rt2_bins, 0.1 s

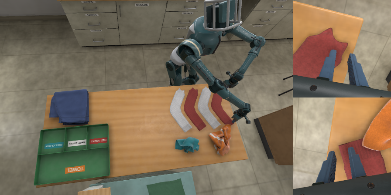R 675 -169 36, 25 -6 -97, -26 -97 0, 24. L 432 31 36, 0 0 -100, 61 79 0, 24. Base. Camera 319 -1024 1323, -22 32 -92, 70 71 8

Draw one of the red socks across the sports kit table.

0 130 127 123 128 128 128 199 128 128 124 128 128 128 200 128 128 128
